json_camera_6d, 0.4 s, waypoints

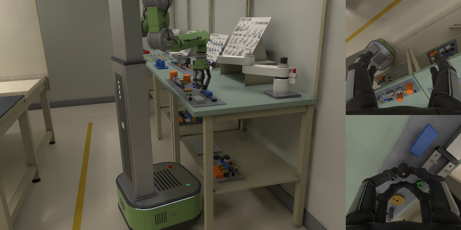R 159 -161 1671, 5 95 30, -65 26 -71, 21, tips 19 -18 146, 18 19 146, -18 5 145, -18 -5 145. L -327 -443 2111, 5 95 30, 33 -30 90, 126, tips 18 74 147, 18 -74 147, -18 -74 147, -18 74 147. Base. Camera 1196, -4 -95 -30
{"right": {"position": [0.159, -0.161, 1.671], "rotation": [0.756, 0.165, -0.634, -0.653, 0.258, -0.712], "gripper": 0.021, "thumb": [0.019, -0.018, 0.146], "index": [0.018, 0.019, 0.146], "middle": [-0.018, 0.005, 0.145], "ring": [-0.018, -0.005, 0.145]}, "left": {"position": [-0.327, -0.443, 2.111], "rotation": [-0.944, -0.056, 0.327, 0.328, -0.301, 0.895], "gripper": 0.126, "thumb": [0.018, 0.074, 0.147], "index": [0.018, -0.074, 0.147], "middle": [-0.018, -0.074, 0.147], "ring": [-0.018, 0.074, 0.147]}, "base": [0.000, 0.000, 0.000]}

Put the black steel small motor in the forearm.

{"right": {"position": [0.157, -0.193, 1.661], "rotation": [0.756, 0.164, -0.634, -0.653, 0.257, -0.712], "gripper": 0.006, "thumb": [0.019, 0.001, 0.138], "index": [0.018, -0.008, 0.133], "middle": [-0.018, -0.022, 0.130], "ring": [-0.018, 0.022, 0.130]}, "left": {"position": [-0.327, -0.442, 2.111], "rotation": [-0.944, -0.056, 0.326, 0.328, -0.301, 0.895], "gripper": 0.126, "thumb": [0.018, 0.074, 0.147], "index": [0.018, -0.074, 0.147], "middle": [-0.018, -0.074, 0.147], "ring": [-0.018, 0.074, 0.147]}, "base": [0.000, 0.000, 0.000]}
